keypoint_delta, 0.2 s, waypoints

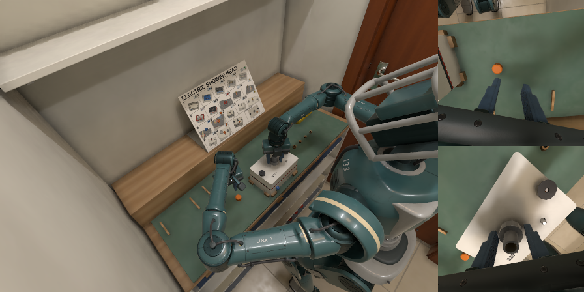R 156 795 610, 0 100 0, 100 0 3, 45. L -53 793 468, 0 100 0, -92 0 -39, 36. Base. Camera 936, -9 74 67, 99 13 0

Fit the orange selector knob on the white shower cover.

R500431500500501500500500500 L520570519499499501499499501 B500500500
